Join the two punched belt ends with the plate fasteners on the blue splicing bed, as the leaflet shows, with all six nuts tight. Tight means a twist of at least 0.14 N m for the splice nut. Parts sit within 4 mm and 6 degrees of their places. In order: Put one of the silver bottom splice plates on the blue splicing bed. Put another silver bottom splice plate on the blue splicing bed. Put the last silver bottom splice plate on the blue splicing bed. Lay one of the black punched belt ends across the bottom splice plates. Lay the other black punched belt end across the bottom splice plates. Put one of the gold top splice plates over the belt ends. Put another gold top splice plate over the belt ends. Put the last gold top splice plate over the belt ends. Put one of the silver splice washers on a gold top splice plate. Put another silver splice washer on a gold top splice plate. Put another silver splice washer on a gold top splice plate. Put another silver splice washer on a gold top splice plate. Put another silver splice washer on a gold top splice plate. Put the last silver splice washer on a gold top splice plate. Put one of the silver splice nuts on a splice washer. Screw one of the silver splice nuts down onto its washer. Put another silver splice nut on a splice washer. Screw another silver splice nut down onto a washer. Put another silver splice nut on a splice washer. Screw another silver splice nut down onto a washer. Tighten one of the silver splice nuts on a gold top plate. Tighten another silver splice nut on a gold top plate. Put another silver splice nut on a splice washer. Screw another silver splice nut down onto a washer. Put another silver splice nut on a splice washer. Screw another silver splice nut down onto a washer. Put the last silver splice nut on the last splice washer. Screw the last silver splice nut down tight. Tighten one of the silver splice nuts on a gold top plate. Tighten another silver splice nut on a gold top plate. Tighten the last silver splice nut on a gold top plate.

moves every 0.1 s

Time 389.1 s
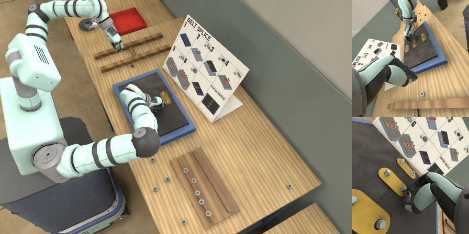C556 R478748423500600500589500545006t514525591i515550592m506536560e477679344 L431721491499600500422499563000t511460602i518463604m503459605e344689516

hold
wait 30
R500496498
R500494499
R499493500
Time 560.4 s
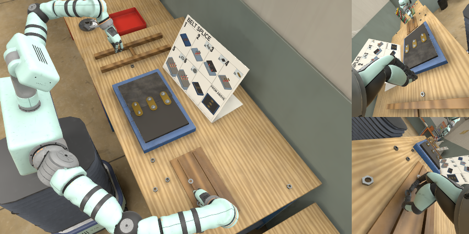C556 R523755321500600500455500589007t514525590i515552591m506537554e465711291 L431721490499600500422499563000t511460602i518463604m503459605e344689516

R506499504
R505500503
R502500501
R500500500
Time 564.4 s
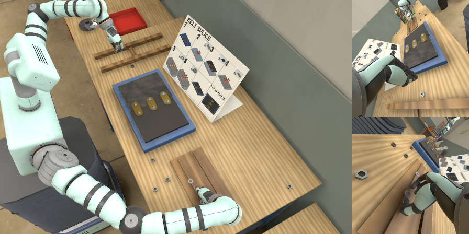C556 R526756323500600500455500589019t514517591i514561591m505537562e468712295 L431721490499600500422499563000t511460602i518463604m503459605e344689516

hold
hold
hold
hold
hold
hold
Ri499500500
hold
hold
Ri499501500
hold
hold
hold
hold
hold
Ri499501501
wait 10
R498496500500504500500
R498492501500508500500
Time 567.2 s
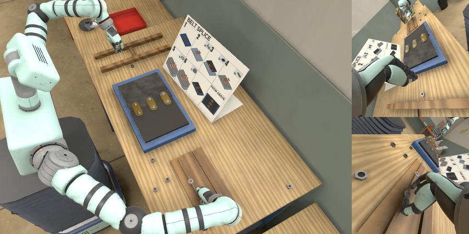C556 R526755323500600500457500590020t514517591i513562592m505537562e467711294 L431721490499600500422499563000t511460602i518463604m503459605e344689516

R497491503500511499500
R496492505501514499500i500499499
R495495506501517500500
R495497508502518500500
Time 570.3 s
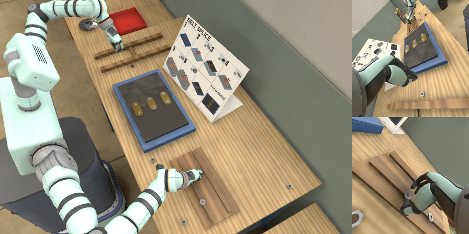C556 R516755343506600503589493545020t514517591i514562591m505537562e448691276 L431721490499600500422499563000t511460602i518463604m503459605e344689516

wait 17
R499500499
hold
R498500499
R498500499
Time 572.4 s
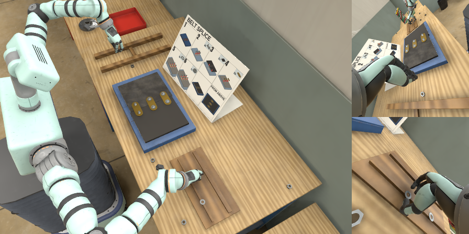C556 R516756343506600503589493545020t514517591i514562591m505537562e448691276 L431721490499600500422499563000t511460602i518463604m503459605e344689516

hold
hold
R499499500
hold
hold
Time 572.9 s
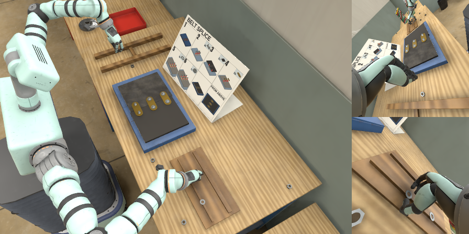C556 R516756343506600503589493545020t514517591i514562591m505537562e448692276 L431721490499600500422499563000t511460602i518463604m503459605e344689516

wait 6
Rt500504500i500496500
Rt501505500i501495500
hold
Ri501495500
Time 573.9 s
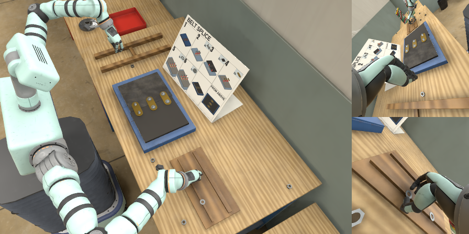C556 R516756343506600503589493545013t514521591i515557591m505537562e448692276 L431721490499600500422499563000t511460602i518463604m503459605e344689516

Rt500502500i500495500
Rt500502500i500495500
Rt500503500i500495500
Rt500503500i500495500
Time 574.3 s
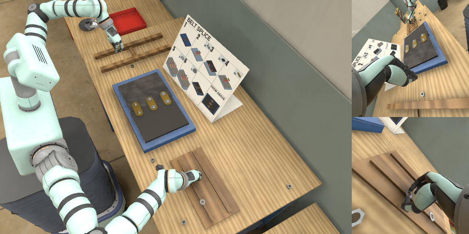C556 R516756343506600503589493545008t514524591i515552592m506537562e448692276 L431721490499600500422499563000t511460602i518463604m503459605e344689516

Rt500499500i500499500
Rt500499499
Ri500500499m500500499
Rt500501499i500498499
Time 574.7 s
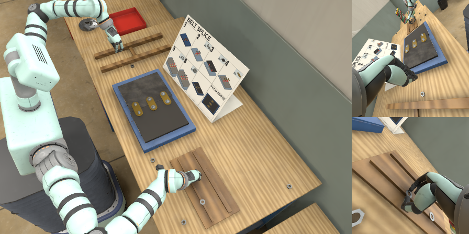C556 R516756343506600503589493545009t514523590i515551592m506537561e448692276 L431721490499600500422499563000t511460602i518463604m503459605e344689516

Rm500500498
hold
hold
hold
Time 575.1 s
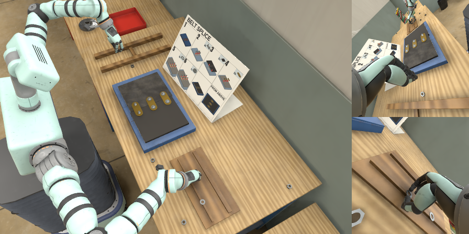C556 R516756343506600503589493545008t514524590i515551592m506537560e448692276 L431721490499600500422499563000t511460602i518463604m503459605e344689516

R499497499
hold
R499496499
R499495499
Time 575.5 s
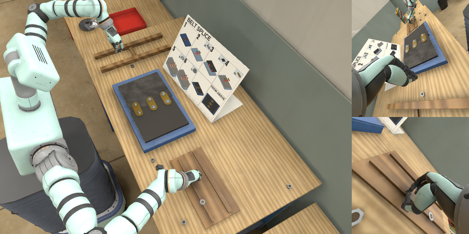C556 R516755343506600503589493545008t514524590i515551592m506537560e448691276 L431721490499600500422499563000t511460602i518463604m503459605e344689516

hold
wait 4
R498498500
hold
hold
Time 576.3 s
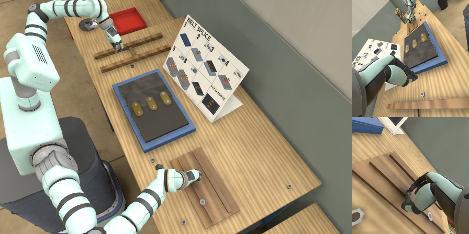C556 R516755343506600503589493545008t514524590i515551592m506537560e448690276 L431721490499600500422499563000t511460602i518463604m503459605e344689516

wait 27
R499498499
R499493500
R499487500
R499481500500500499500
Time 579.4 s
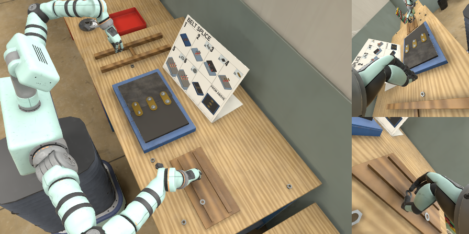C556 R516752343506600503589493545008t514524590i515551592m506537560e447689276 L431721490499600500422499563000t511460602i518463604m503459605e344689516

R499476501501499499500
R496472504
R492471509500499499500
R485479518500499499500
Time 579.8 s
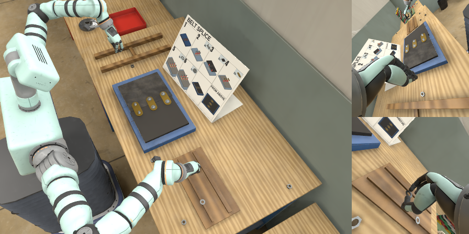C556 R514740346508600503588491546008t514524590i515551592m506537560e445683276 L431721490499600500422499563000t511460602i518463604m503459605e344689516

R479490526501499499500
R478495531501498499500
R478498532
R477499532501499499500
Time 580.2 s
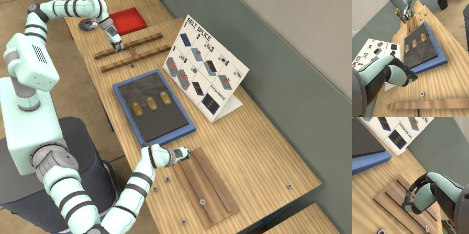C556 R506739358509600504587490548008t514524590i515551592m506537560e450690277 L431721490499600500422499563000t511460602i518463604m503459605e344689516

R476498531501498499500
R477498531
R478500532501499499500
R478501532501499499500
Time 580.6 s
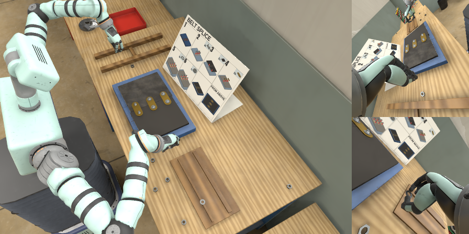C556 R494739374511599506586488549007t514524590i515551592m506537560e459701284 L431721490499600500422499563000t511460602i518463604m503459605e344689516

R478500532501498499500
R477499531
R477498530
R477497530501498499500
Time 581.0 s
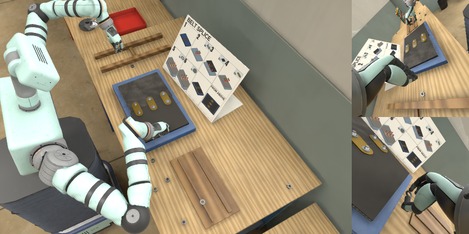C556 R485739388511599507585487551007t514524590i515551591m506537560e469708297 L431721490499600500422499563000t511460602i518463604m503459605e344689516

R477497531
R477499532
R477500532501499499500
R477500532501498499500
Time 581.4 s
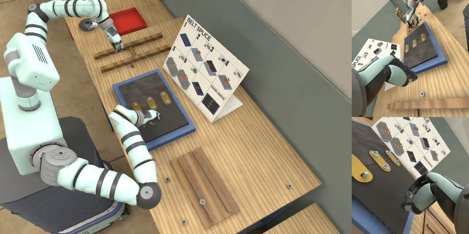C556 R475740402513599508584485552007t514524590i515550591m506537560e477712315 L431721491498600500422499563000t511460602i518463604m503459605e344689516

R476499532
R476498532500498499500
R478498531
R478499530501499499500e500501542
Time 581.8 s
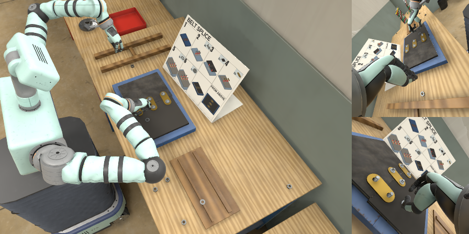C556 R465740417514599508583484554007t514524590i515550591m506537560e480710336 L431721491499600500422499563000t511460602i518463604m503459605e344689516

R478499530t500501501i500499501m500500503e497502541
R480500527501499499500t500504501i500496501
R482501523501498499500
R486504517t500505500i501495500
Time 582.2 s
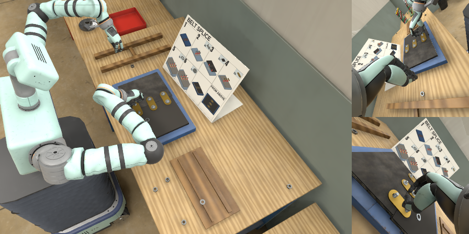C556 R457741429516598509581482555002t514527591i515547592m506537563e478710353 L431721491499600500422499563000t511460602i518463604m503459605e344689516

R490508511501499500500t500504500i501495499
R494508506t500504500
R497507501501499500500t500504500
R499504499t500504500
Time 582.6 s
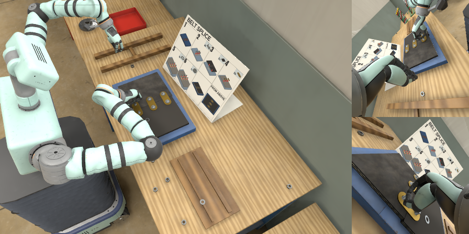C556 R455745432515598510581482556000t514532591i516543591m506537563e477713357 L431721491499600500422499563000t511460602i518463604m503459605e344689516

Rt500505500
Rt500505500
Rt500501499i500498499m500500499
Rm500500498
Rt500501498
R499498498t501502499
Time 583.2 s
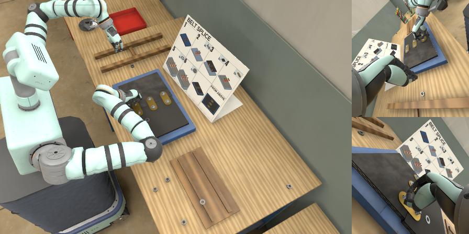C556 R455745432515598510581482556000t514533591i516542592m506537561e477713357 L431721491499600500422499563000t511460602i518463604m503459605e344689516

R500498497t501502499m500500499
hold
hold
hold
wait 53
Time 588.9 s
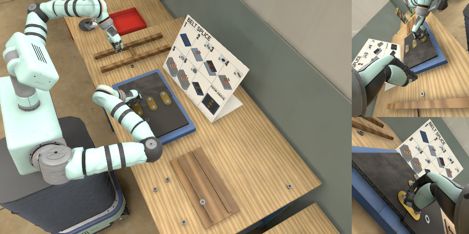C556 R455745431515598510581481556000t514533591i516542592m506537560e477713356 L431721491499600500422499563000t511460602i518463604m503459605e344689516

R500495497t500501499i500499499
R501492495500501501500t500497500i499504500
R504494491499502502500t499490500i498513500m500500501
R507497487498502502500t499485500i498517500m499500502
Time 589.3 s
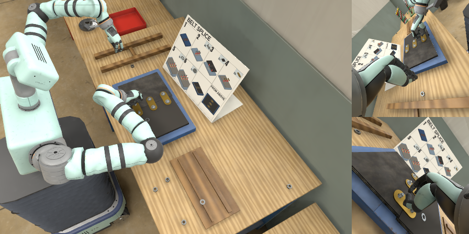C556 R456743430514599509582483555000t514530591i516547591m506537560e478711354 L431721491499600500422499563000t511460602i518463604m503459605e344689516

R510498483498503503500i498515500
R513499481498504504500t500492500
R514499479497504505500e503503478
R514499478497504505500
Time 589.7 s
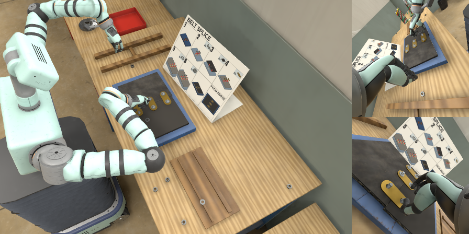C556 R462743420508600505586491551019t514517591i514561591m505537562e480711346 L431721491499600500422499563000t511460602i518463604m503459605e344689516

R514499478497504504500
R513498479497504504500
R511500482498504504500
R510503485498503503500
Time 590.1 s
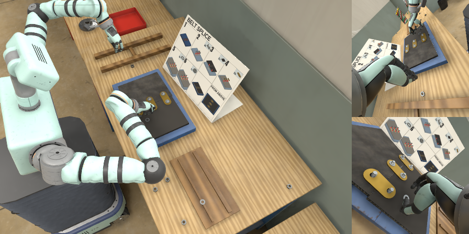C556 R468744412502600501589498546020t514517591i514562591m505537562e480710336 L431721491499600500422499563000t511460602i518463604m503459605e344689516

R506508490498502502500
R501511495
R500509498
R499506499
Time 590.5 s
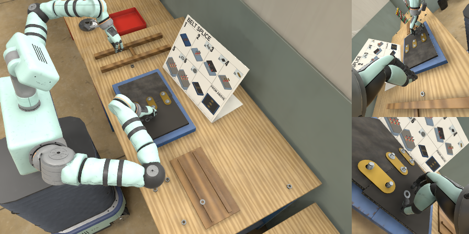C556 R469748411500600499589500545020t514517591i514562591m505537562e480713333 L431721491499600500422499563000t511460602i518463604m503459605e344689516

hold
hold
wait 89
R500500499
R501500499
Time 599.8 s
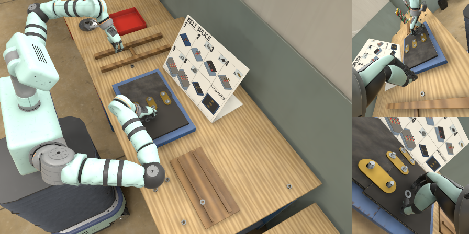C556 R469749411500600499589500545020t514517591i514562591m505537562e480714333 L431721491499600500422499563000t511460602i518463604m503459605e344689516

R501501499
R500502499
hold
R499501498
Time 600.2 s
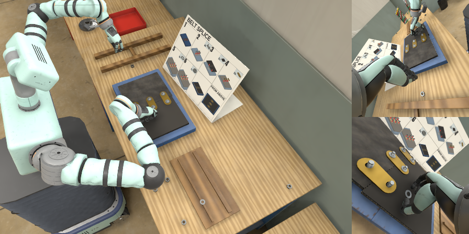C556 R470750411501600500589500545019t514517591i514562591m505537562e480714332 L431721491499600500422499563000t511460602i518463604m503459605e344689516

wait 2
Rt500503500i500497501
Rt500505500i500496501
hold
Ri501495500
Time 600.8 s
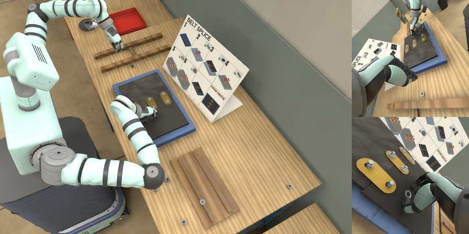C556 R470749411501600500589499545015t514521591i514560591m505537562e480714332 L431721491499600500422499563000t511460602i518463604m503459605e344689516

hold
Rt501501500i501495500
Rt500501500i500496501
R499501499t500502500i500496501
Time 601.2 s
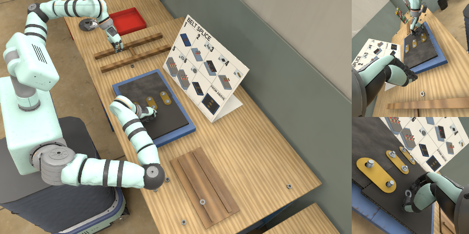C556 R470750411501600500589500545012t514523590i515557591m505537562e480714332 L431721491499600500422499563000t511460602i518463604m503459605e344689516

Rt500502500i500496500
Rt500503500i500495500
hold
Rt500503500
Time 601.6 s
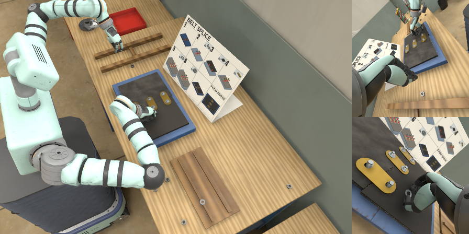C556 R470750411501600500589500545007t514525590i515553591m505537562e480714332 L431721491499600500422499563000t511460602i518463604m503459605e344689516

Rt500501500
Rt500500499
Rt501502499i501496499m501500497
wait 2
Rt500503499m500500497
hold
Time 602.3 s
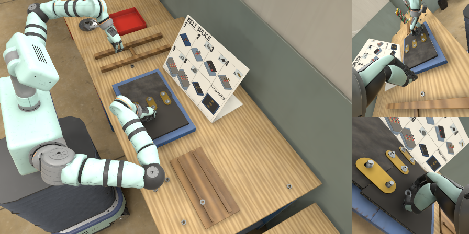C556 R470750411501600500589500545007t514525590i515553591m506537559e479715332 L431721491499600500422499563000t511460602i518463604m503459605e344689516

Rm500500497
hold
hold
R498498498m500501498
R498495498
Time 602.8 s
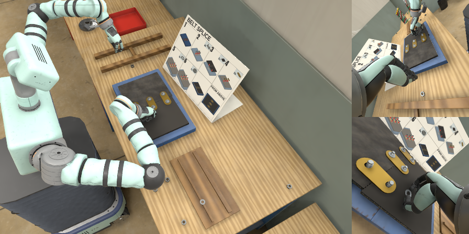C556 R470749410500600500589500545007t514525590i515553591m506537555e480714332 L431721491499600500422499563000t511460602i518463604m503459605e344689516

R499491499
R499489499
R498490500
R496492502e500499506
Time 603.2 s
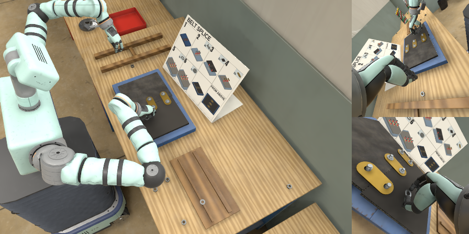C556 R469746411500600499589500545008t514525590i515553592m506538554e480711333 L431721491499600500422499563000t511460602i518463604m503459605e344689516

R490494508
R484496513
R480498515
R481499514
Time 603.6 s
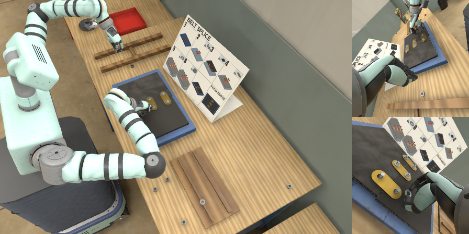C556 R463745416501600499589500545008t514525590i515553592m506538554e480708341 L431721491499600500422499563000t511460602i518463604m503459605e344689516

R487500509i500496498
R494500504
R498499500
hold
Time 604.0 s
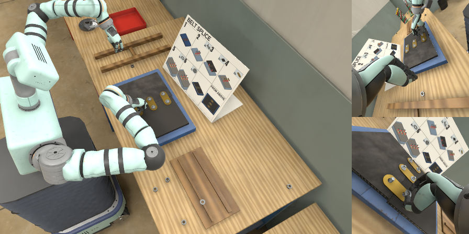C556 R460745419500600499589500545008t514525590i515552591m506538554e480707346 L431721491499600500422499563000t511460602i518463604m503459605e344689516

Rt500502499i500497499m500499501
R499499499m500499502
hold
hold
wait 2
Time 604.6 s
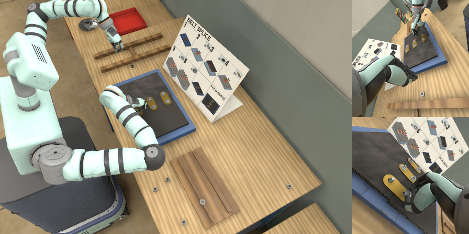C556 R460745419500600499589500545007t514525590i515552592m506537556e480707346 L431721491499600500422499563000t511460602i518463604m503459605e344689516

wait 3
R500499500
R500500500
R499501500
R499502499
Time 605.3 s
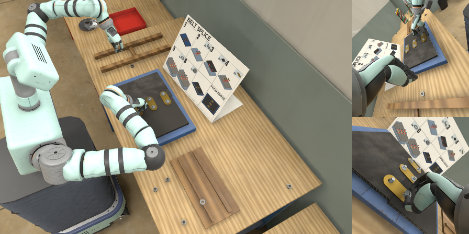C556 R460746419500600499589500545007t514525590i515552592m506537556e480708346 L431721491499600500422499563000t511460602i518463604m503459605e344689516

R499503499
R499503499
R499502499
hold
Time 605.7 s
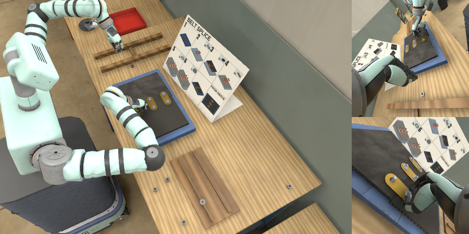C556 R460748419500600499589500545007t514525590i515552592m506537556e480709346 L431721491499600500422499563000t511460602i518463604m503459605e344689516

hold
hold
hold
hold
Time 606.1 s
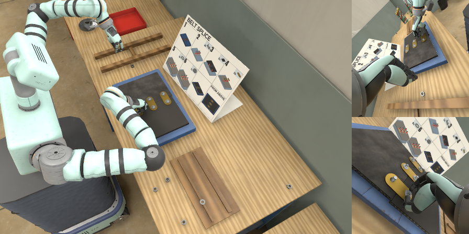C556 R460748419500600499589500545007t514525590i515552592m506537556e480709346 L431721491499600500422499563000t511460602i518463604m503459605e344689516

R500499499
hold
hold
hold
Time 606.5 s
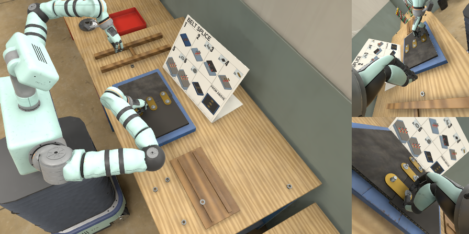C556 R460748420500600499589500545007t514525590i515552592m506537556e480710346 L431721491499600500422499563000t511460602i518463604m503459605e344689516

hold
hold
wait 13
Rt500502500m500500501
Rt500501500i500499500
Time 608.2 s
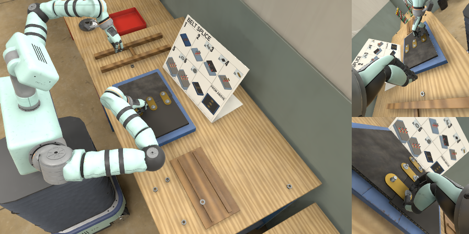C556 R460748420500600499589500545007t514525591i515552592m506537556e480710346 L431721491499600500422499563000t511460602i518463604m503459605e344689516

Rt500500499i500501500m500500499
Rt500499500m500500499
Rt500498500i500502500
Rt499495501i499506500m500500502
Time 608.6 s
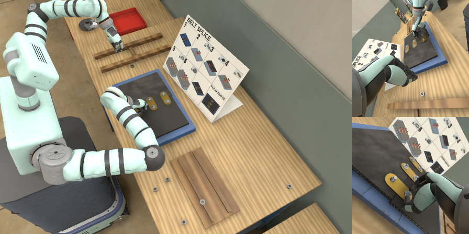C556 R460748420500600499589500545009t514524591i515553592m506537556e480710346 L431721491499600500422499563000t511460602i518463604m503459605e344689516

Rt499492501i499509500m500500504
Rt499494501m500500505
Rt500497500
Rt500499499m500500503
hold
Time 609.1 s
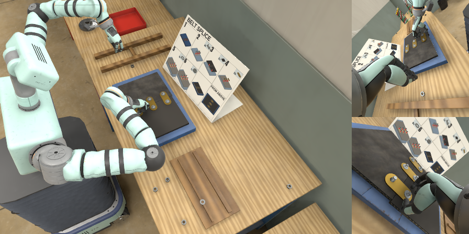C556 R460748420500600499589500545020t514517591i514562592m506536562e480710346 L431721491499600500422499563000t511460602i518463604m503459605e344689516

hold
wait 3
R499494499
R499486498e501495500
R501481495
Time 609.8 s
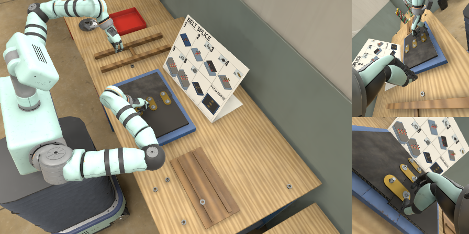C556 R460745419500600500589500545020t513517590i514562592m506536562e480708346 L431721491499600500422499563000t511460602i518463604m503459605e344689516

R503478491
R509480483
R515488474
R521495466e499510457
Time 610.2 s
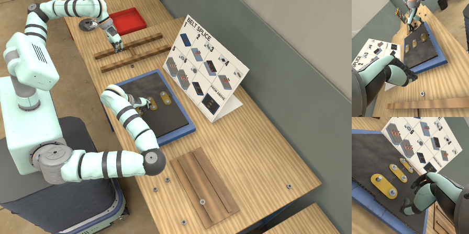C556 R464738413500600500589500545020t513517590i514562592m506536562e481703337 L431721491499600500422499563000t511460602i518463604m503459605e344689516

R524499461e495515450
R526500459500500500500e491513448
R526500460e488510448
R525500460e483507450
